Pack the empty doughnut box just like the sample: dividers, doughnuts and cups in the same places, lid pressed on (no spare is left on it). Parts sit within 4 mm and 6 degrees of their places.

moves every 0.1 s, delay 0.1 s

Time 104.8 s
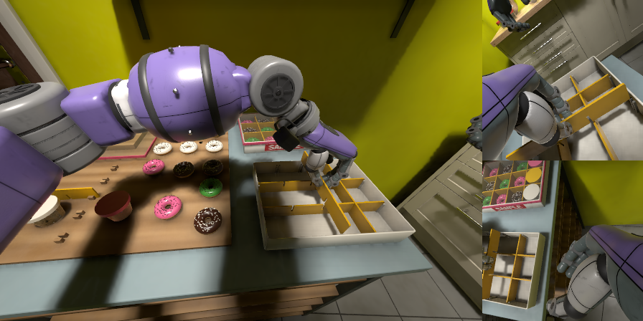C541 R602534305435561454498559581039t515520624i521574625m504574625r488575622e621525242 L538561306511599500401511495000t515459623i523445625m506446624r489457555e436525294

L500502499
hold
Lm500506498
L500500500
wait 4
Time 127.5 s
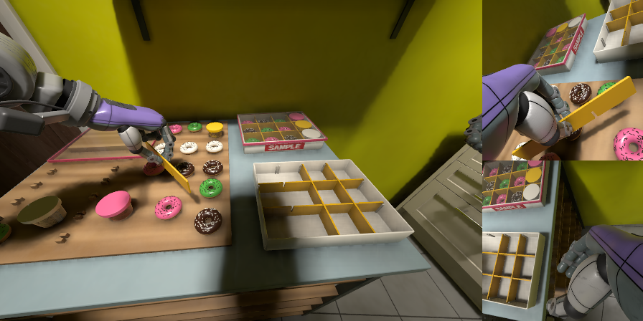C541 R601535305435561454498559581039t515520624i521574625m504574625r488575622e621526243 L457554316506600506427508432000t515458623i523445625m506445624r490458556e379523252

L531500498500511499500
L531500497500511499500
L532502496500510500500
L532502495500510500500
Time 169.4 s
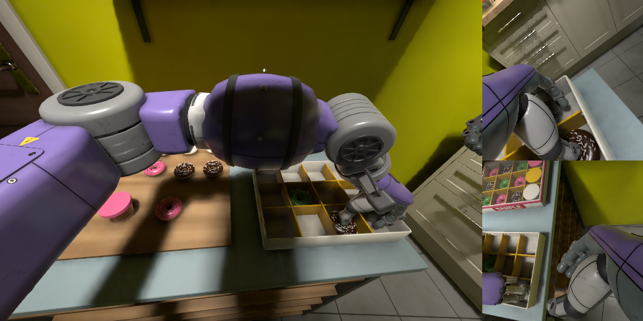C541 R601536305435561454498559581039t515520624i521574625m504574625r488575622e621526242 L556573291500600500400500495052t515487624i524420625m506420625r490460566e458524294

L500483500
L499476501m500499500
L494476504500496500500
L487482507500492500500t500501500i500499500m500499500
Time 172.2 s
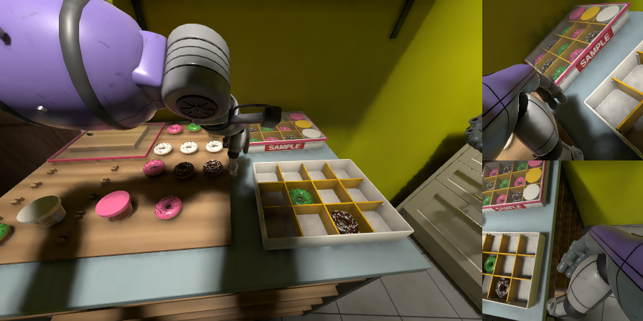C541 R602534305435561454498559581039t515520624i521574625m504574625r488575622e621526243 L492559323500600500484500401067t515494625i524412625m506412625r490460566e413507282

L475500512500484500500m500499500e493497495
L476502512500485500500
L480508510500490501500
L483514508
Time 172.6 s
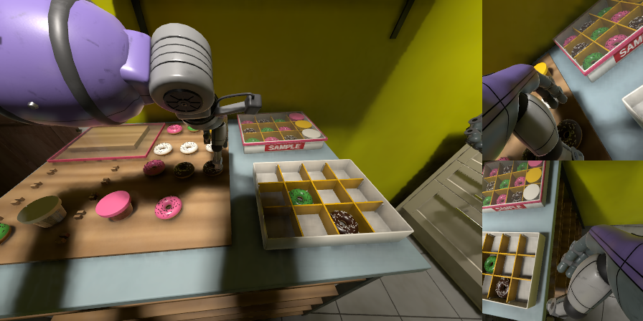C541 R602535305435561454498559581039t515520624i521574625m504574625r488575622e621526243 L481560328500600500506500400070t515495625i524411625m506411625r490460566e410507280

L489514506500499500500
L493510503
L498504501
L500502500
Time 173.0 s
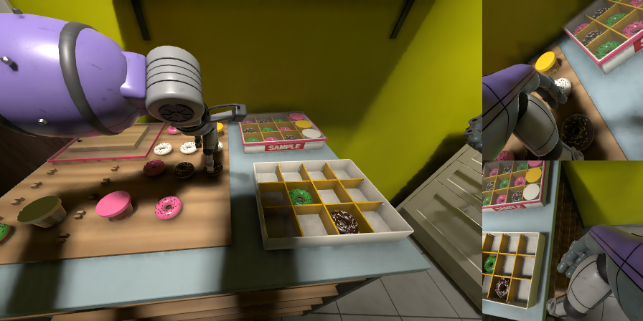C541 R602535305435561454498559581039t515520624i521574625m504574625r488575622e621526243 L477565330500600500508500400070t515495625i524411625m506411625r490460566e407510279

hold
hold
hold
L500501500
L501502500
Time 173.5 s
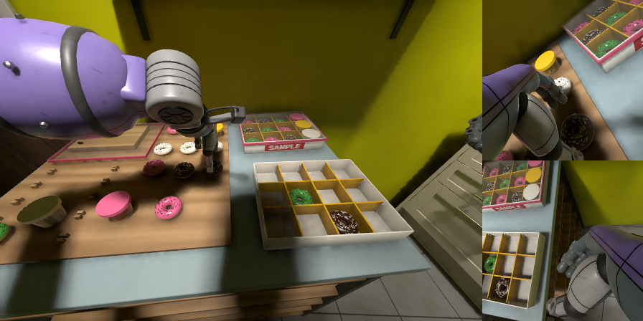C541 R602535305435561454498559581039t515520624i521574625m504574625r488575622e621526243 L477565330500600500508500400070t515495625i524411625m506411625r490460566e407510280

L501504500
L501505501i500501500
L501506501t500499500
L500506501
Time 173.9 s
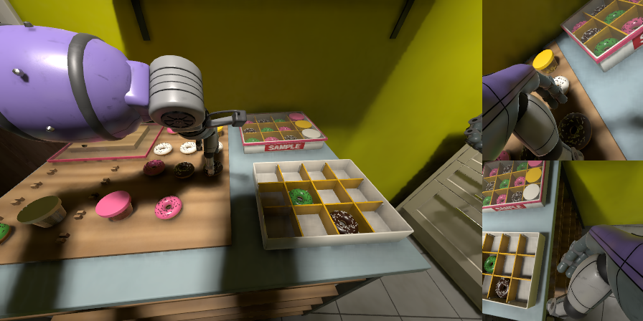C541 R602535305435561454498559581039t515520624i521574625m504574625r488575622e621526243 L478567330500600500508500400069t515495625i524412625m506411625r490460566e408511280

L500505500
L500505500
L501506500i500499500
L501506501
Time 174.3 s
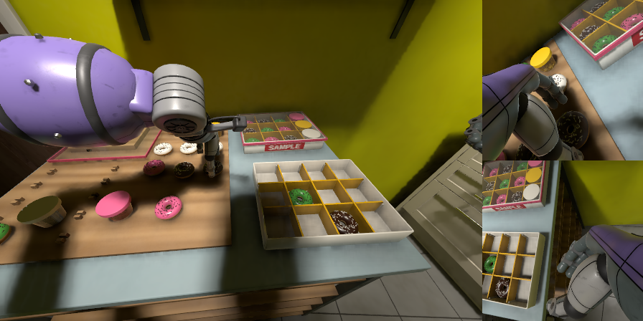C541 R602535305435561454498559581039t515520624i521574625m504574625r488575622e621526243 L478569330500600500508500400069t515495625i524412625m506411625r490460566e408512281

L500505500
L500505500
L501506500
L501506500e502499501
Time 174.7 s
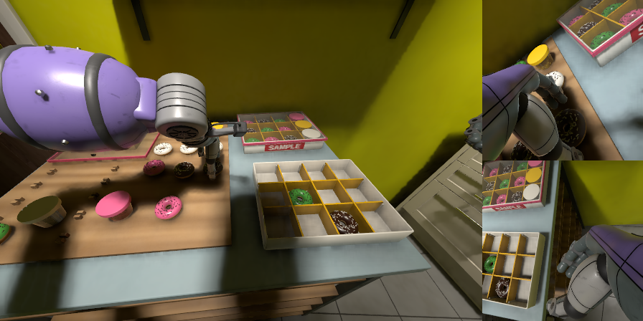C541 R602535305435561454498559581039t515520624i521574625m504574625r488575622e621526243 L478572330500600500508500400069t515495625i524411625m506411625r490460566e408514281

L500504500
L500502500
hold
hold
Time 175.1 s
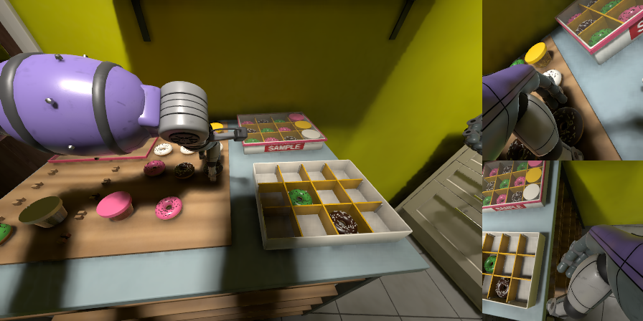C541 R602535305435561454498559581039t515520624i521574625m504574625r488575622e621526242 L478574331500600500508500400069t515495625i524411625m506411625r490460566e408514281

hold
Lt500495500i500506500m500506500
Lt500490500i500512500m500511500
Lt500497500i500502500m500502500
Lt501494500i500502500m500502500r500500497
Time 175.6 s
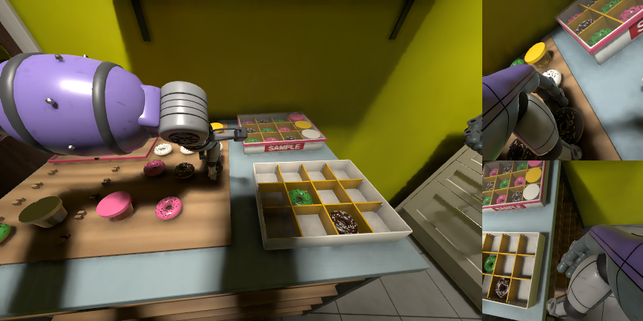C541 R602535305435561454498559581039t515520624i521574625m504574625r488575622e621526242 L478574331500600500508500400054t515488625i524419625m506419625r490460566e408514281

Lt500498500i500503500m500504500r500500501
Lt500497500m500505500r500500501
Lt500500499i500501500m500501500
Lt500495500i499501500r500500499
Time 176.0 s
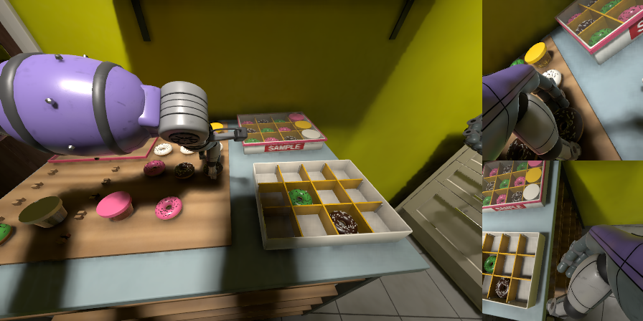C541 R602535305435561454498559581039t515520624i521574625m504574625r488575622e621526242 L478574331500600500508500400051t515487624i524421625m506420625r490460566e408514281

Lt500494500m500501500r500500497
Lt500493500i500502500m500503500
Li500504499m500504499r500500497
Lr500500497
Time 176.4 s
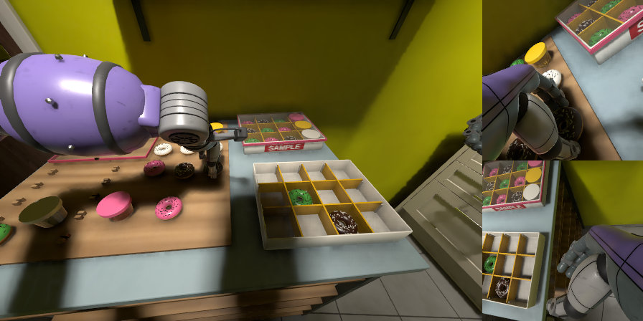C541 R602535305435561454498559581039t515520624i521574625m504574625r488575622e621526243 L478574331500600500508500400050t515485625i524421625m506420625r490460563e408514281

Li500503500
L500499499r500499498
L500496499
L500491500
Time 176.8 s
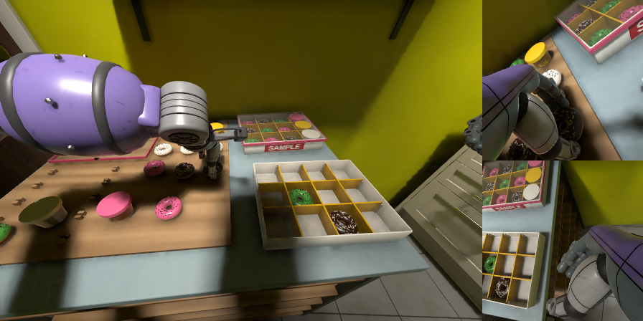C541 R601535305435561454498559581039t515520624i521574625m504574625r488575622e621526242 L478573330500600500508500400050t515485625i524421625m506420625r490459560e408514281

L500486501
L502482499
L507478495
L514481491
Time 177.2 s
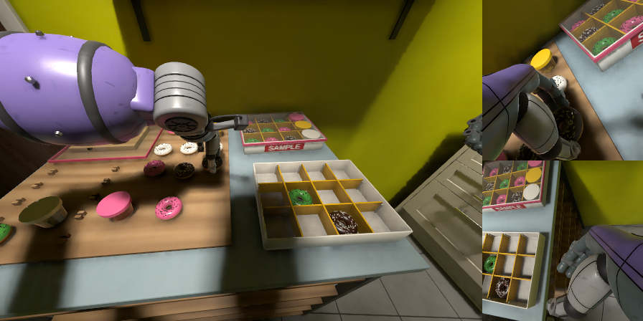C541 R602535305435561454498559581039t515520624i521574625m504574625r488575622e621526243 L479566330500600500508500400050t515485625i524421625m506420625r490459560e409510281

L519489487
L522496484e517490506
L524499482
L524499482
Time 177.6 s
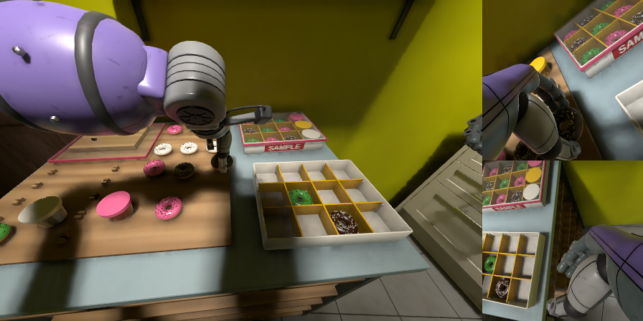C541 R601535305435561454498559581039t515520624i521574625m504574625r488575622e621526243 L488563323500600500508500400050t515485625i524421625m506420625r490459560e416506283

L524499483
L524499483500501500500
L524499483
L523500483
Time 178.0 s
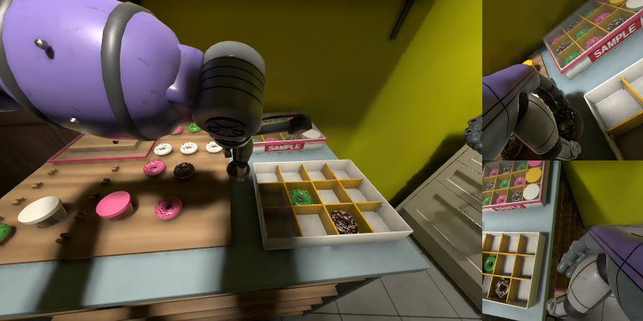C541 R601535305435561454498559581039t515520624i521574625m504574625r488575622e621526243 L498562316500600500507500400050t515485625i524421625m506420625r490459560e424505286

L524500482
L525500483e526494505
L525500484
L522503486500501500500
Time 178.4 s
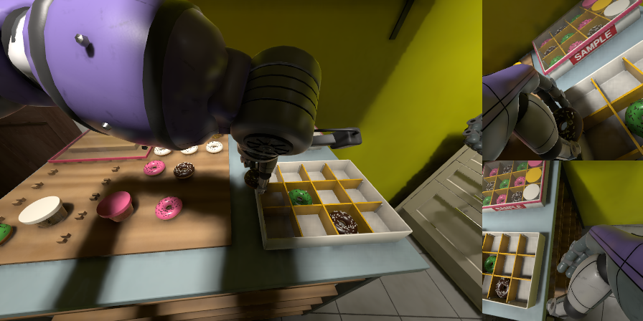C541 R601535305435561454498559581039t515520624i521574625m504574625r488575622e621526242 L508563309500600500507500400050t515485625i524422625m506420625r490459560e435503289

L518507489
L511508493
L507506495
L503503497
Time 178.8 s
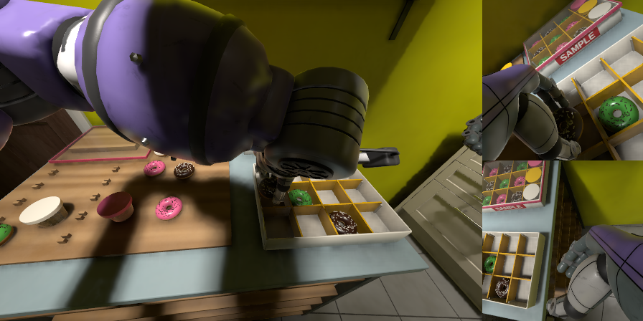C541 R601536305435561454498559581039t515520624i521574625m504574625r488575622e621526242 L514565305500600500506500400050t515485625i524422625m506420625r490459560e442505290

hold
L500501500
hold
hold
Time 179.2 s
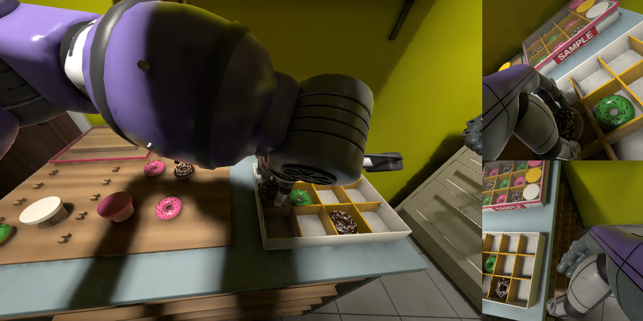C541 R601536305435561454498559581039t515520624i521574625m504574625r488575622e621526242 L514566305500600500506500400050t515485625i524422625m506420625r490459560e442505290

L501500500t501494499m500503500r500500499
L502501500
L502502500
L501502500
L501502500
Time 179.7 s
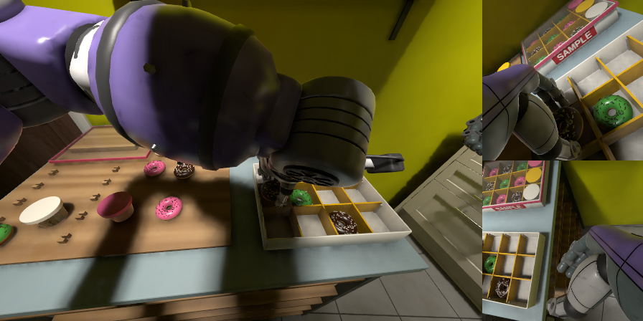C541 R601536305435561454498559581039t515520624i521574625m504574625r488575622e621526242 L515566305500600500506500400050t515485624i524421625m506420625r490459559e443505290

L500502500
L500502500
hold
hold
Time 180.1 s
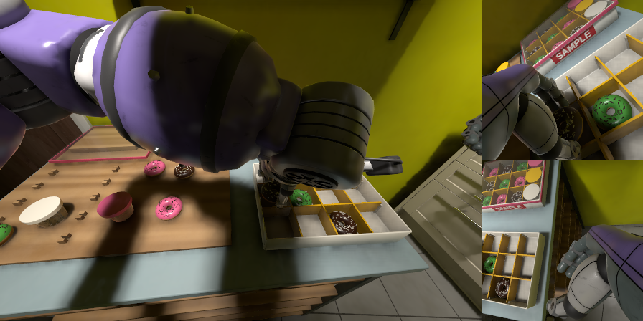C541 R601536305435561454498559581039t515520624i521574625m504574625r488575622e621526242 L515567305500600500506500400050t515485624i524421625m506420625r490459559e443506291

hold
Lt501496500
Li499502500m500502500r500500501
Lt500497500
Li500501500r500500502
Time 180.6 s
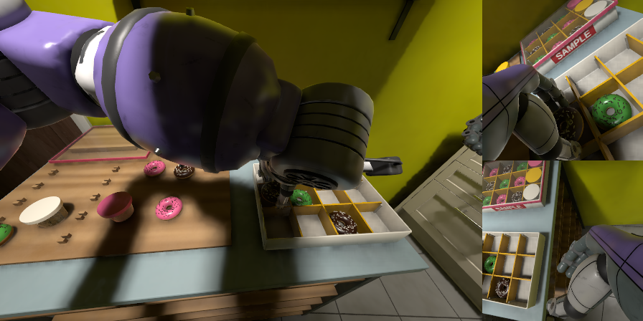C541 R601536305435561454498559581039t515520624i521574625m504574625r488575622e621526242 L515567305500600500506500400050t516485624i524421626m506420626r490459560e443506291

Lt499497500
Lr500501502
Lt500498500m500501500
Lt500499500i500501500r500500499
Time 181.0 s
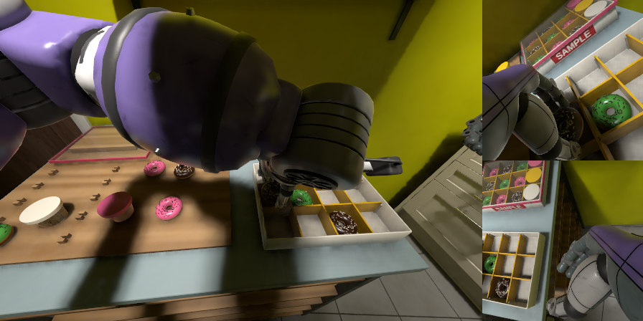C541 R601536305435561454498559581039t515520624i521574625m504574625r488575622e621526242 L515567305500600500506500400051t515486625i524421626m506420626r490459562e443506291

Lt501500500i500499500m500499500
Lt501501500i500498500
Lt500502500i500497500m500498500
Lt500503500i500497500m500497500
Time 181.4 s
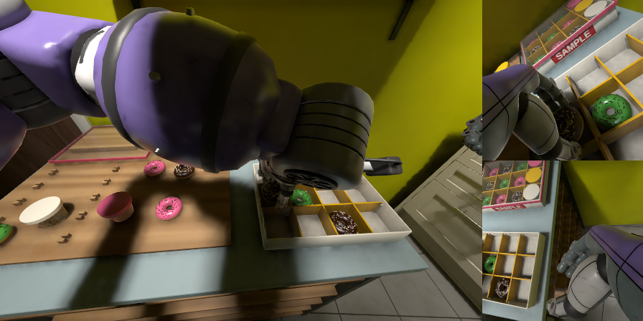C541 R601536305435561454498559581039t515520624i521574625m504574625r488575622e621526242 L515567305500600500506500400053t516487625i524419626m506418626r490459560e443506291

Lt500506500i500494500m500494500r500500501
Lm500496500r500500503
Lt500503500r500501504
Lr500501504
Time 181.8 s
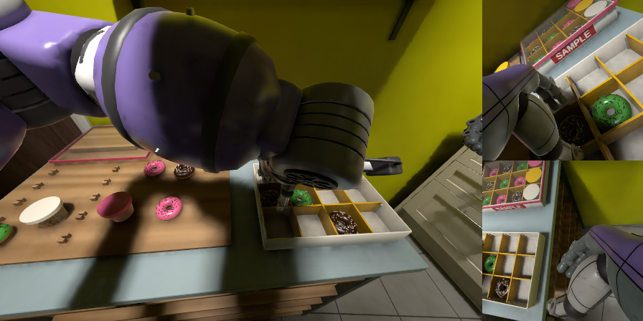C541 R601536305435561454498559581039t515520624i521574625m504574625r488575622e621526242 L515567305500600500506500400064t516492625i524414626m506414626r490459563e443506291

Lt499500500
hold
hold
L500496500
L499492500
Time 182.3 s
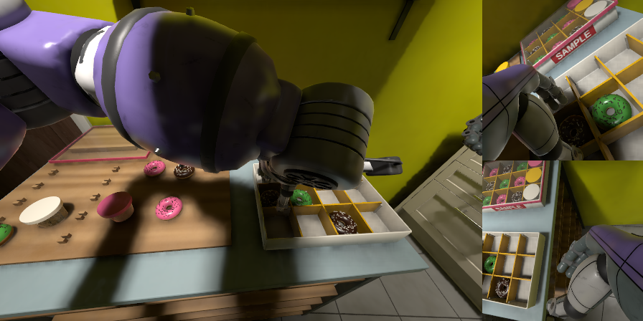C541 R601536305435561454498559581039t515520624i521574625m504574625r488575622e621526242 L515567305500600500506500400064t515493625i524414626m506414626r490460566e443505291

L492489502e491492496
L484488505t500501500
L475492508
L468496510500499500500m500499500
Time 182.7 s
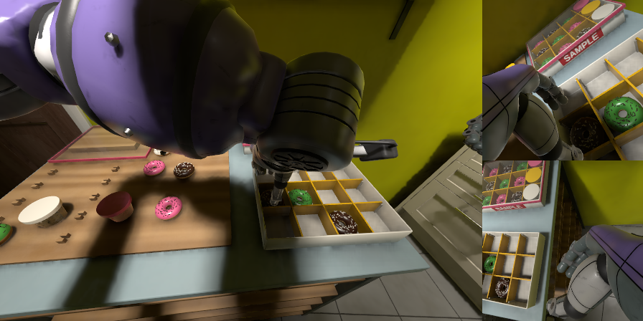C541 R601535305435561454498559581039t515520624i521574625m504574625r488575622e621526243 L509562307500600500506500400065t515493625i524414626m506414626r490460566e436503289

L464499511
L463499512i500499500e462502489
L465499511
L465499511t500501500
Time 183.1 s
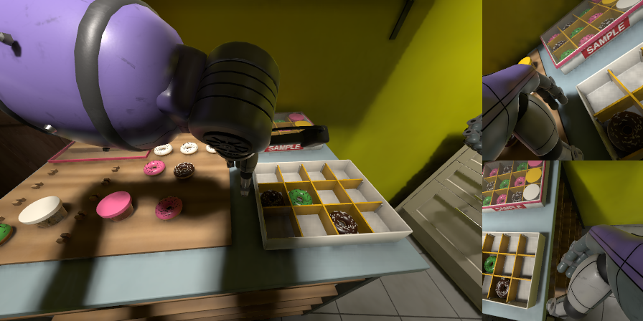C541 R602535305435561454498559581039t515520624i521574625m504574625r488575622e621526242 L494561312500600500507500400065t515493625i524413626m507413626r490460566e420504284

L465500511
L464499512i500499500m500499500e467504482
L463499513500499500500
L465499513t500501500
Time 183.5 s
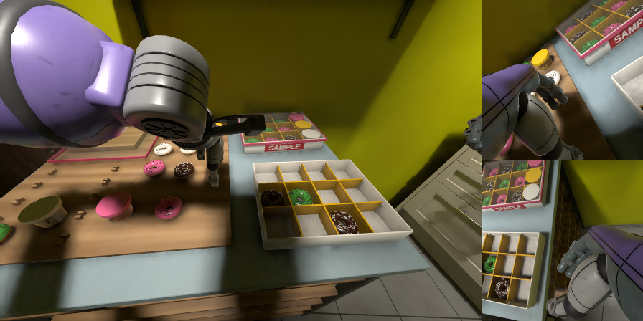C541 R602535305435561454498559581039t515520624i521574625m504574625r488575622e621526243 L478561316500600500507500400067t515494625i524412626m507412626r490460566e405506277

L466500513
L466501513m500499500
L465501512e477506480
L464500512t500501500i500499500
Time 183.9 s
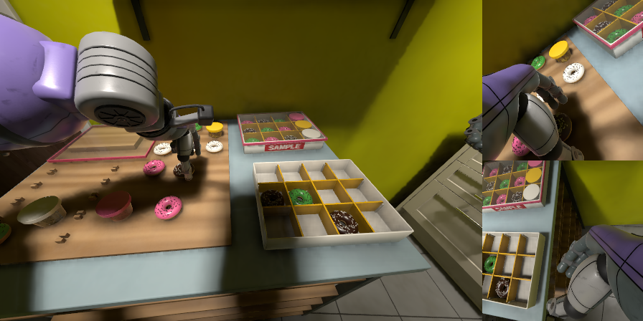C541 R602535305435561454498559581039t515520624i521574625m504574625r488575622e621526243 L464561322500600500507500400068t515494625i524412626m507412626r490460566e395510269

L464499512500499500500
L465500512
L465499512
L467501511
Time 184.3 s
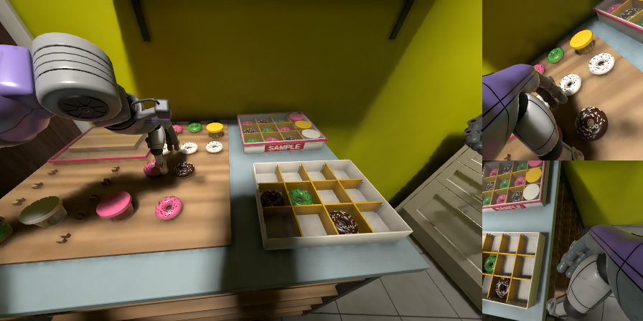C541 R602535305435561454498559581039t515520624i521574625m504574625r488575622e621526242 L449561327500600500508500400069t515495625i524411626m507411626r490460566e387514261

L471506509e489505485
L477511506
L485511504
L492509503
